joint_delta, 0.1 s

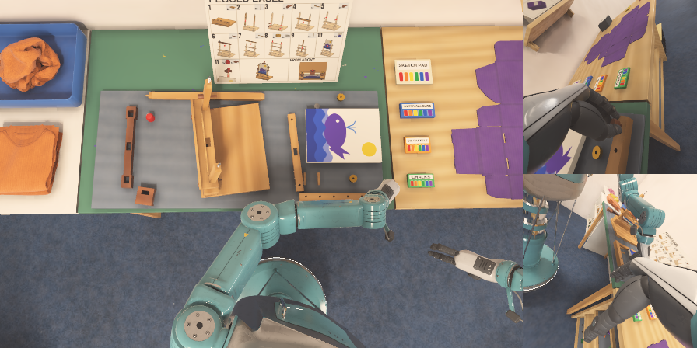R joints 44 71 -44 103 107 -69 -62, 410 -321 140, 0 0 -100, 16 99 0, 96, tips 15 -12 123, 21 106 124, 4 106 125. L joints 59 -1 -71 73 23 -68 47, 529 -93 64, 0 0 -100, -92 39 0, 7, tips 15 -34 125, 24 -57 126, 6 -56 126. Torso joints 329. Base. Camera 275 198 1154, 16 6 -98, 37 -93 0

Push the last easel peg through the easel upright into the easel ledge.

L500500500500500500500493t501487496i499503498m500503497 B500500500
